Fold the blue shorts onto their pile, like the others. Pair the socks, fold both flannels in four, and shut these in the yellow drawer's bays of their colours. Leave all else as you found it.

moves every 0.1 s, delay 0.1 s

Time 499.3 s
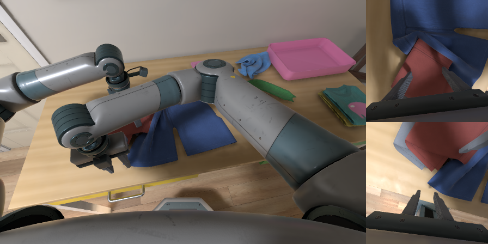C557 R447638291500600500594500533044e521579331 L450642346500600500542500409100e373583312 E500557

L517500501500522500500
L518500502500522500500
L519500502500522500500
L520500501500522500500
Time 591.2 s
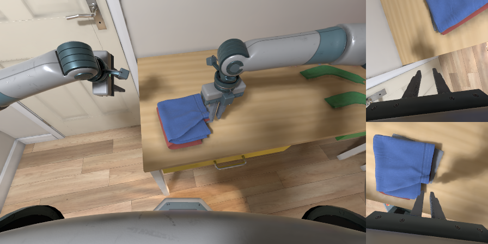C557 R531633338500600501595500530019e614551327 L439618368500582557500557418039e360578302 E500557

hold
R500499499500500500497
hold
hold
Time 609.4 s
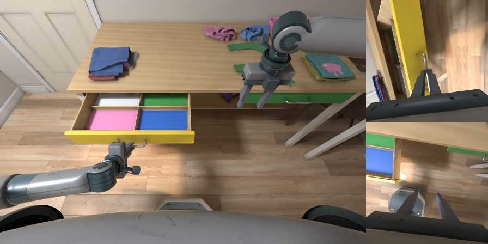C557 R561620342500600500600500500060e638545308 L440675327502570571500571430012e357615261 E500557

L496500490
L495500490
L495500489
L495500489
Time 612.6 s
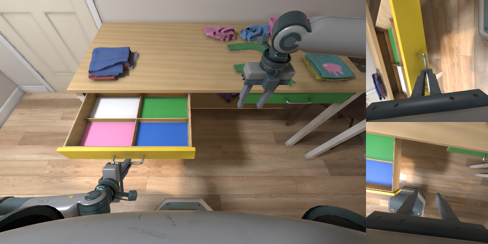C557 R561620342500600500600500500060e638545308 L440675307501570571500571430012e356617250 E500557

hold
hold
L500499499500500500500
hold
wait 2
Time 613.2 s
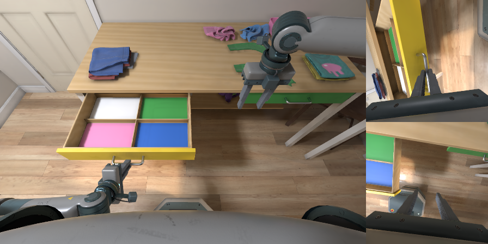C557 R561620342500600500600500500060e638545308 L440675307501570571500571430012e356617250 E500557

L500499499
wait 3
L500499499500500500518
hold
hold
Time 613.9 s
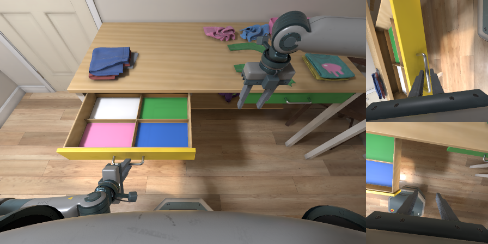C557 R561620342500600500600500500060e638545308 L440675307501570571501571430030e356617250 E500557

hold
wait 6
L499500500500501502500
L499500500499501503500
hold
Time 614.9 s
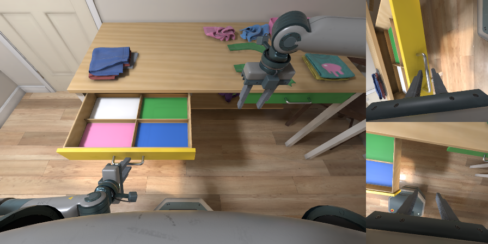C557 R561620342500600500600500500060e638545308 L440675307501571571499571429030e356617250 E500557

hold
L500499499
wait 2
L499499497502500500500
L498497495503500500505
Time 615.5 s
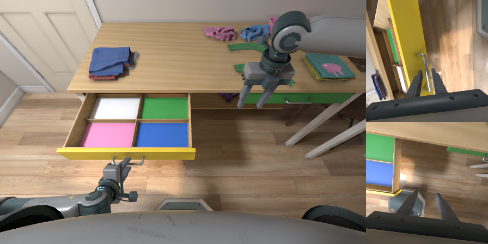C557 R561620342500600500600500500060e638545308 L440675306500570571498571430031e356617250 E500557

L497495492505500500500
L499493491507500499500
L499492491509499499500
L499491491509499499500
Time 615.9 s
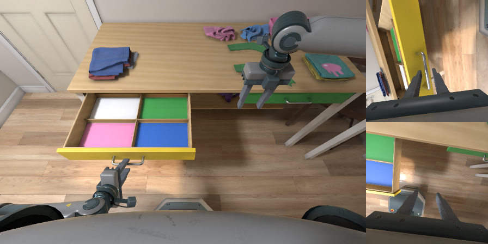C557 R561620342500600500600500500060e638545308 L439673304500564577499577436035e356617246 E500557

L499490491509500499500
L499489490509500500503
L498490490509500500500
L498491490508500500496
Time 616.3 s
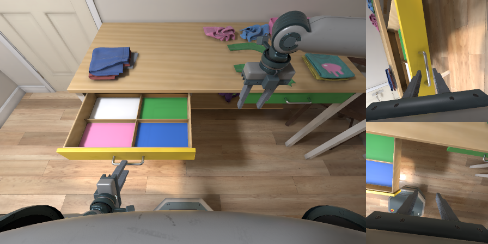C557 R561620342500600500600500500060e638545308 L439670301500557582499582443038e355617241 E500557

L499493491506500500500
L499494493505500500500
hold
hold
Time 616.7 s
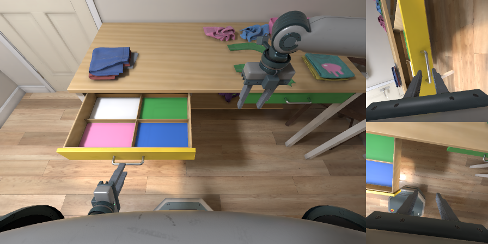C557 R561620342500600500600500500060e638545308 L438668299500551586499586449034e355617238 E500557

L500499499
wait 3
B500494500
B500485500
B500475500
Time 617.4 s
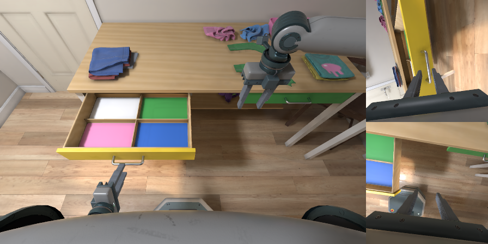C557 R561620342500600500600500500060e641545308 L439668299501551586500586449034e357617238 E500557

B499466500
B499458500
B499450500
B499444500
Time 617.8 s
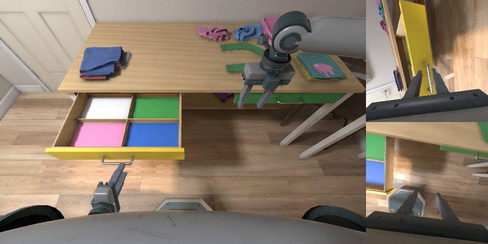C557 R561620342500600500600500500060e639545308 L439668299501551586500586449034e356617238 E500557

B499439500
B499435500
B499432500
B499432500
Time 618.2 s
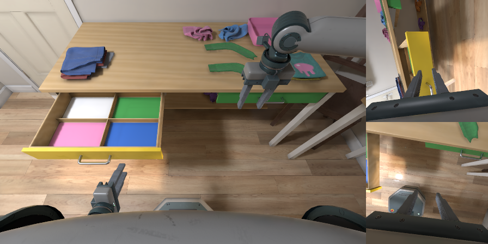C557 R561620342500600500600500500060e642545308 L438668299501551586500586449034e359617238 E500557

B499432500
B499434500
B500438500
B500443500
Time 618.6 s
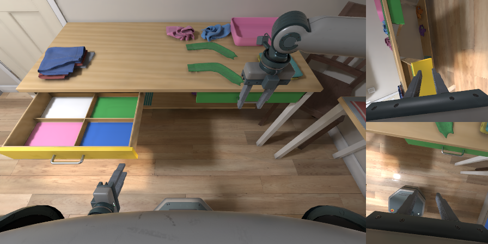C557 R560620342500600500600500500060e641545308 L438667299500551586499586449034e358617238 E500557

B499448500
B499455500
B499463500
B500473500
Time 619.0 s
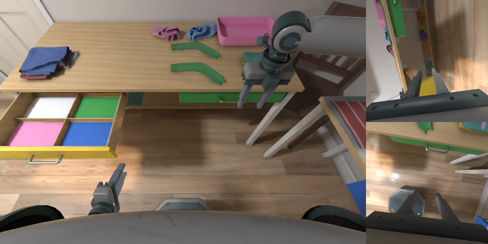C557 R560620342500600500600500500060e637545308 L438667299500551586499586449034e354617238 E500557

B500482500
hold
hold
hold
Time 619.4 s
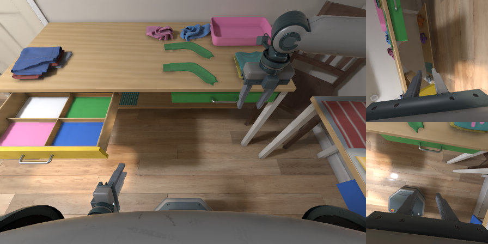C557 R560620342500600500600500500060e637545308 L438667298500551586499586449034e354617238 E500557

hold
hold
L502498510499499499504
L502497523497498498503
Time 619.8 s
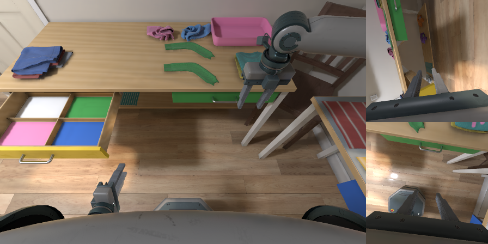C557 R561620342500600500600500500060e638545308 L438667299500551586500586449037e355617238 E500557

L503496538494497496500
L504495548492496495500
L504492552492496494500e504498541
L505491550492496494503e504495542
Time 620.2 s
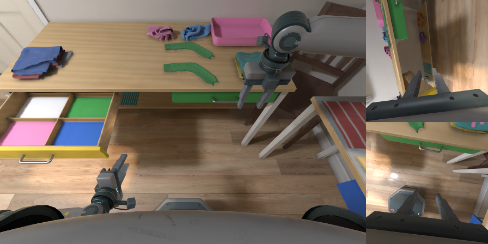C557 R561620342500600500600500500060e638545308 L440666315500558581507581442037e357618249 E500557

L504490546492496494500e503493540
L503490543491495493500e504493538
L503489538490493492500
L503488534489491492500
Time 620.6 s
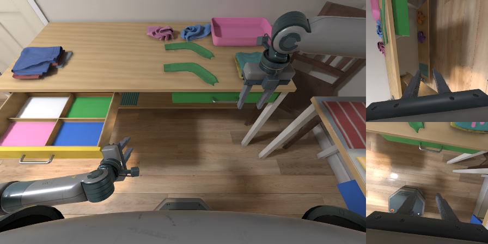C557 R561620342500600500600500500060e638545308 L441663331500567575517574434040e358616262 E500557

L502486529489488491500
L502485527488487491500
L502483525488486490500
L502481524488486490500
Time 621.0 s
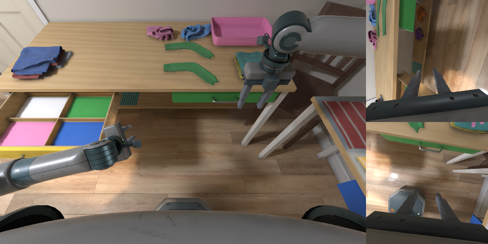C557 R561620342500600500600500500060e638545308 L441659340498576566533562429040e362615274 E500557

L502479522488486490500
L501479520488486491500
L502478519487486491500
L503479518487486491500
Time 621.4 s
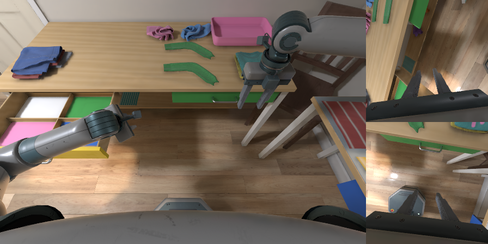C557 R561620342500600500600500500060e638545308 L442651349497586551554544429040e367614285 E500557

L504480516488486490500
L504481514488486490500e514492526
L503481514489484492500e513487529
L504481514490483495500e513481533
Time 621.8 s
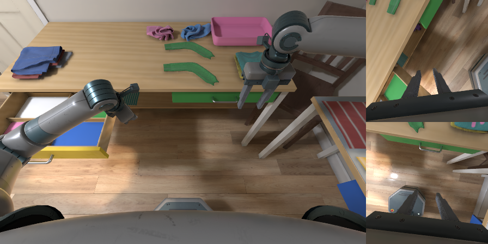C557 R561620342500600500600500500060e638545308 L443645354500592539569528433040e372611294 E500557

L504482514490482496500e514478533
L505482512490482497504e513477532
L505482511490482497500e512476530
L505482509491482497500e511475528
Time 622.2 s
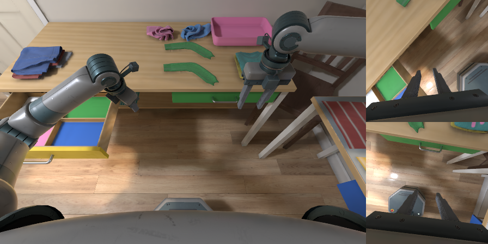C557 R561620342500600500600500500060e638545308 L445638359497597525585516449044e377603305 E500557

L505482509491482496497e510475525
L506483508491482496500e509475523
L506484508490482496500e510474522
L507484507490482497500e510474520
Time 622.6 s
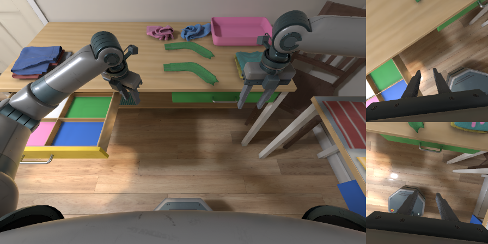C557 R561619342500600500600500500060e638545308 L447633362497599514594508466041e380594314 E500557

L507485506491483497500e508475517
L506487504493485497500e505476514
L505490502494489497500e502481510
L503492500496492498500e501486507
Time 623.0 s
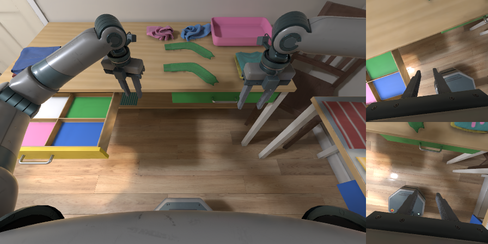C557 R561620341500600500600500500060e638545307 L449628365499600502599501486041e382585319 E500557

Le501492504
L501497499499498500500
hold
hold
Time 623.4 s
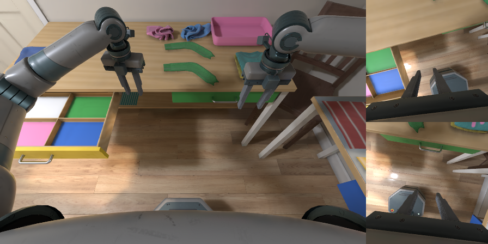C557 R561620341500600500600500500060e638545307 L450627365499600500600501490041e382583320 E500557

hold
hold
B504500500
B510500500
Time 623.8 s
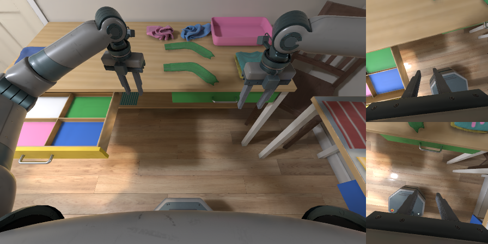C557 R561619342500600500600500500060e638545308 L450627365499600500600501490041e382583320 E500557

B518500500
B525500500
B531500500
B537500500
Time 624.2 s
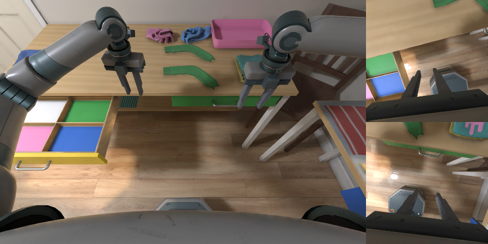C557 R561620342500600500600500500060e638545308 L450627365499600500600501490041e382583320 E500557

B542500500
B547500500
B551500500
B554500500
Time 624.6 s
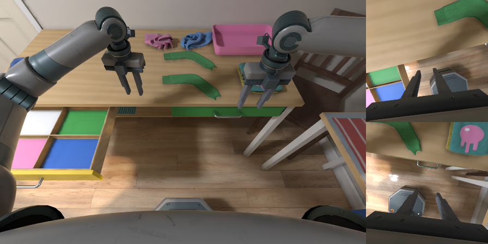C557 R561620342500600500600500500060e638545308 L450627365499600500600501490041e382583320 E500557

B555500500
B556500500
B556500500
B555500500
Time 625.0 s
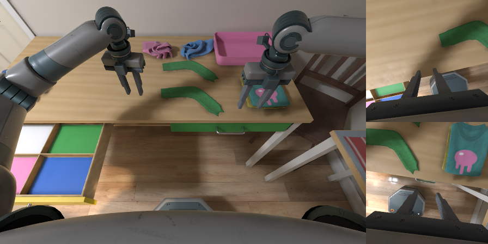C557 R561620341500600500600500500060e638545304 L450627365499600500600501490041e382583317 E500557

B553500500
B551500500
B547500500
B542500500
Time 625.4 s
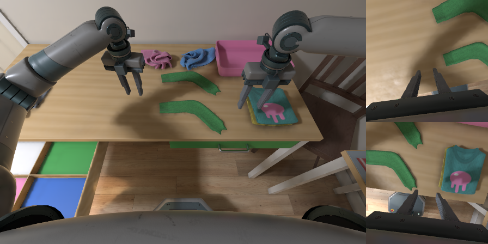C557 R561620341500600500600500500060e638545307 L450627365499600500600501490041e382583319 E500557

B536500500
B530500499
B524500499
B517500500
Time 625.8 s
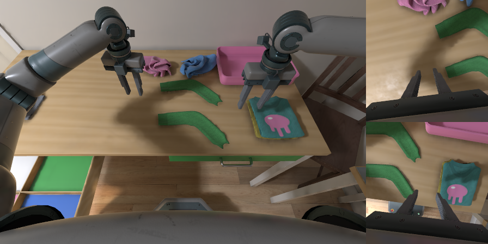C557 R561620341500600500600500500060e638545307 L450627364499600500600501490041e382583319 E500557

B510500501
hold
hold
hold
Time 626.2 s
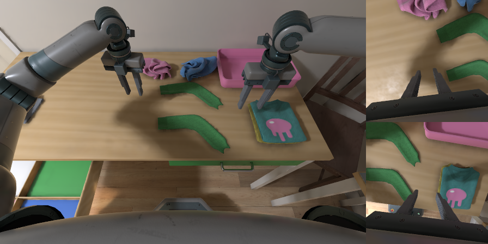C557 R561619341500600500600500500060e638545307 L450627365499600500600501490041e382583320 E500557

hold
hold
R494500507500504500503 L506500507500499500500e506493506
R488501515500508500495 L513500514500498500500e511486512
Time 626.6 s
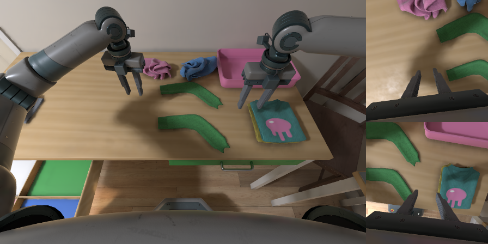C557 R560620343500600500600500498063e638545308 L451627366499600500600501491041e382583320 E500557

R482503526500513500500 L521501523500496500500e519478519
R478507533500516500495 L525503529500494500500e525481521
R476510536500519500500 L526505532501494500500e531488520
R476513535501520500497 L526507531501494500500e533497518
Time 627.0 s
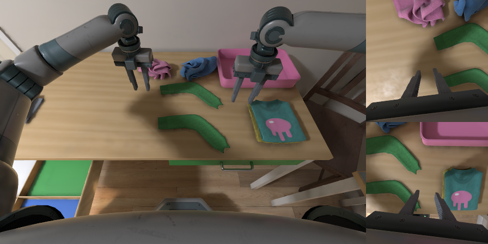C557 R552623354500600499598500478048e629546316 L460629376499600499600501497041e390576327 E500557

R477515533501520500500 L525509528501494500500
R479518530501519500496 L524511525501493499500
R480519528501519500500 L524513524501493499500
R481520525501519500497 L523515522501494500500
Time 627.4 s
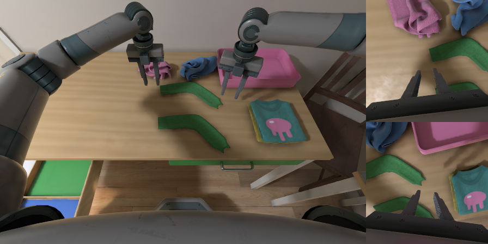C557 R546628364500600499591499458044e619549324 L467632385500600499600500505041e402577332 E500557

R483522523501520500500 L522517520501494500500
R485524521501519500500 L520518517501494500500
R486525519501517500500 L519519515501495500500
R486527515501515500500e479515511 L517521513501497500500
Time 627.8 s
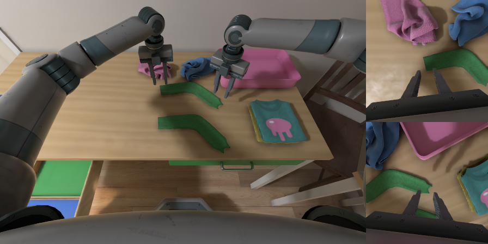C557 R540637372500600499578499438041e611555328 L475639392499600499599501512041e412579335 E500557

R487528512501511500500 L515523511501498500500
R489528508501508500503 L513524508
R492523505501506500500 L509521505
R494517502501504500496 L507516502e512505500
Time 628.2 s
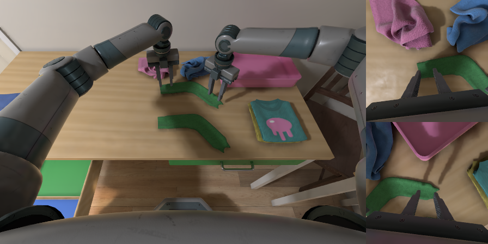C557 R536646376500600499571499429044e606559331 L480647395499600499599501513041e419582335 E500557

R497510501 L503509501
hold
R500501499500500500500
R500499499
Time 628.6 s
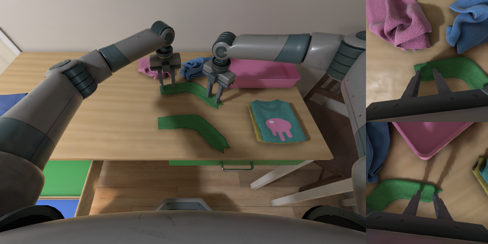C557 R535650376500600500569500428040e605562331 L481650396499600500599501513041e420583335 E500557

hold
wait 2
R499500499 L499499498
R500501499 L499501498
R500502499 L500502499
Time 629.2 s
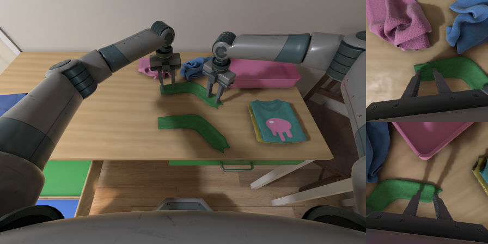C557 R535650376500600499569500428040e605562331 L481650395499600500599501513041e420583335 E500557

R500503499 L500503499
R500503499 L500503499
R500503499 L499504499
R499503499 L499503499
